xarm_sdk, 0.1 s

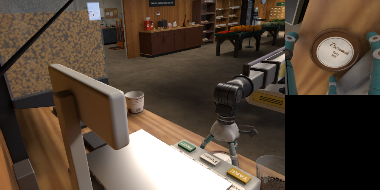R -9 634 19, 0 0 -100, -2 100 0, 142, tips 0 -82 147, 71 41 147, -71 41 147. Camera -351 1235 526, 75 -56 -36, -61 -79 -6
arm.set_servo_cartesian([-9.4, 633.5, 19.4, -179.7, -0.1, -179.1])
arm.set_gripper_position(850)
arm.move_thumb(0.0, -81.8, 146.7)
arm.move_index(70.8, 40.7, 146.7)
arm.move_middle(-70.7, 40.7, 146.7)

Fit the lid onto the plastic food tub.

arm.set_servo_cartesian([-9.4, 633.7, 13.2, -179.7, -0.1, -179.1])
